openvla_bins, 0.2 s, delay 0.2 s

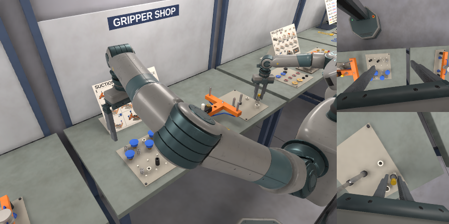R 613 -101 1537, 1 81 59, 100 1 -3, 32. L -131 54 792, 1 81 59, -73 42 -55, 128. Base. Camera 887, -2 -81 -59

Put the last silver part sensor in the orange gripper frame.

128 128 128 127 128 128 1 128 128 128 128 128 128 255 128 128 128
